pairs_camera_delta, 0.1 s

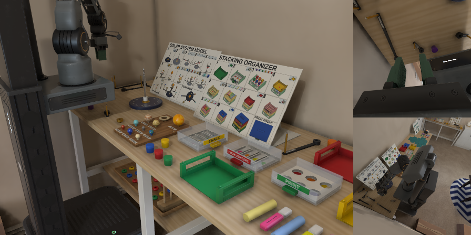R -381 -305 1601, 3 93 37, 48 31 -82, 30. Base. Camera 1285, -2 -93 -37

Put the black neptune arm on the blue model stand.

position x=-6 y=+9 z=+14 | base forward=+0 left=+0 turn_left=+0.0
